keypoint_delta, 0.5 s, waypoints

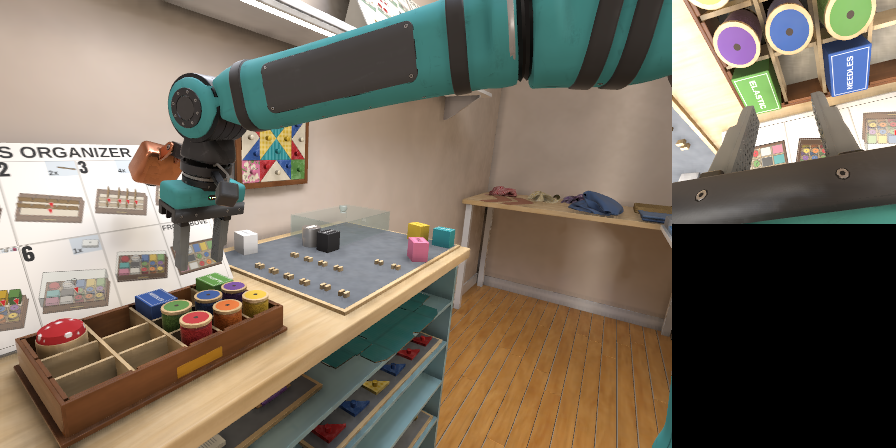R -205 183 527, -16 98 12, -64 0 -77, 49. Camera 1136, 1 22 97, 100 -4 0

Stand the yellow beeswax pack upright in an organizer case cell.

R611495627506501494506502506
